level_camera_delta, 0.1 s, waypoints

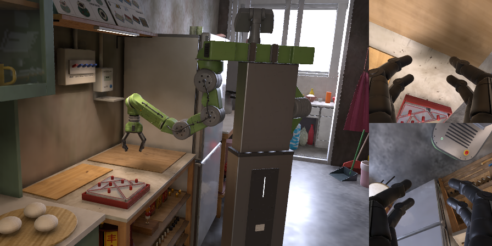R 377 507 1881, 0 100 0, -72 0 -69, 60, tips 18 -38 147, 18 37 147, -18 37 147, -18 -38 147. L -252 497 1688, 0 100 -4, 100 0 6, 60, tips 19 38 147, 18 -38 147, -18 -38 147, -18 38 146. Base. Camera 616, 1 20 98, 100 -5 0

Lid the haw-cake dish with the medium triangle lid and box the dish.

R500500500500500500501t500500500i500500500m500500500r500500500 L502502516503503500501t500500500i500499500m500500500r500500500 B500500500
